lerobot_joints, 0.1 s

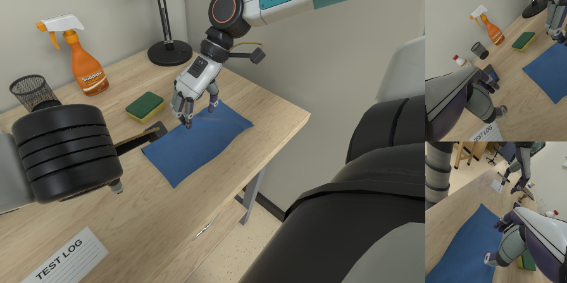R joints -43 104 24 110 132 -51 -79, 386 -313 78, 0 -1 -100, 9 100 -1, 58, tips 15 12 122, 21 84 123, 4 84 123, -13 84 119, -28 85 105. L joints 80 14 -92 127 42 -105 105, 371 -74 100, 0 0 -100, -100 5 0, 40, tips 15 -20 122, 21 -75 123, 4 -75 123, -13 -76 120, -28 -78 107. Torso joints 453. Camera 93 -54 456, 44 -45 -78, -72 -69 0
{"right_j1.pos": -43.2, "right_j2.pos": 104.4, "right_j3.pos": 24.1, "right_j4.pos": 109.8, "right_j5.pos": 132.3, "right_j6.pos": -51.5, "right_j7.pos": -79.0, "right_grip.pos": 62, "right_thumb_x.pos": 14.8, "right_thumb_y.pos": 11.5, "right_thumb_z.pos": 122.1, "right_index_x.pos": 21.3, "right_index_y.pos": 84.1, "right_index_z.pos": 123.2, "right_middle_x.pos": 3.9, "right_middle_y.pos": 84.0, "right_middle_z.pos": 122.9, "right_ring_x.pos": -12.6, "right_ring_y.pos": 84.2, "right_ring_z.pos": 119.4, "right_little_x.pos": -27.5, "right_little_y.pos": 85.4, "right_little_z.pos": 105.4, "left_j1.pos": 80.2, "left_j2.pos": 13.9, "left_j3.pos": -91.6, "left_j4.pos": 127.4, "left_j5.pos": 42.4, "left_j6.pos": -104.8, "left_j7.pos": 104.6, "left_grip.pos": 43, "left_thumb_x.pos": 15.3, "left_thumb_y.pos": -19.9, "left_thumb_z.pos": 122.5, "left_index_x.pos": 20.8, "left_index_y.pos": -75.3, "left_index_z.pos": 123.4, "left_middle_x.pos": 3.5, "left_middle_y.pos": -75.0, "left_middle_z.pos": 123.1, "left_ring_x.pos": -12.8, "left_ring_y.pos": -76.0, "left_ring_z.pos": 119.6, "left_little_x.pos": -27.8, "left_little_y.pos": -77.5, "left_little_z.pos": 107.3, "t1.pos": 453.3}

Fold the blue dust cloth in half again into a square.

{"right_j1.pos": -45.7, "right_j2.pos": 106.6, "right_j3.pos": 25.6, "right_j4.pos": 108.8, "right_j5.pos": 134.4, "right_j6.pos": -51.9, "right_j7.pos": -82.4, "right_grip.pos": 62, "right_thumb_x.pos": 14.9, "right_thumb_y.pos": 11.7, "right_thumb_z.pos": 122.1, "right_index_x.pos": 21.3, "right_index_y.pos": 84.3, "right_index_z.pos": 123.2, "right_middle_x.pos": 4.0, "right_middle_y.pos": 84.2, "right_middle_z.pos": 122.9, "right_ring_x.pos": -12.5, "right_ring_y.pos": 84.4, "right_ring_z.pos": 119.4, "right_little_x.pos": -27.6, "right_little_y.pos": 85.1, "right_little_z.pos": 105.4, "left_j1.pos": 81.2, "left_j2.pos": 14.5, "left_j3.pos": -92.2, "left_j4.pos": 127.8, "left_j5.pos": 43.3, "left_j6.pos": -104.6, "left_j7.pos": 106.0, "left_grip.pos": 43, "left_thumb_x.pos": 15.4, "left_thumb_y.pos": -19.2, "left_thumb_z.pos": 122.6, "left_index_x.pos": 20.7, "left_index_y.pos": -75.4, "left_index_z.pos": 123.4, "left_middle_x.pos": 3.6, "left_middle_y.pos": -75.2, "left_middle_z.pos": 123.1, "left_ring_x.pos": -12.8, "left_ring_y.pos": -76.0, "left_ring_z.pos": 119.6, "left_little_x.pos": -27.8, "left_little_y.pos": -77.7, "left_little_z.pos": 107.4, "t1.pos": 453.3}
